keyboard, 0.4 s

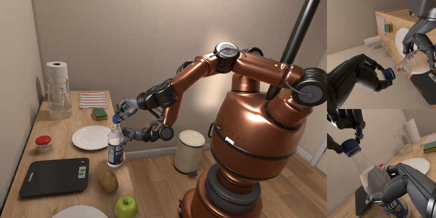R -126 526 678, -65 13 -75, -76 0 65, 57, tips 13 5 104, 18 75 105, 4 75 105, -10 75 102. L -123 416 682, -69 64 -33, 43 0 -90, 15, tips 13 -19 104, 13 -55 105, 5 -37 55, -8 -34 49. Camera 650, 6 46 88, 99 -13 0

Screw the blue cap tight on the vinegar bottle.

R> x15 L> d1 s2 e28 x15 middle 0 -1 -2 ring 0 -1 -1
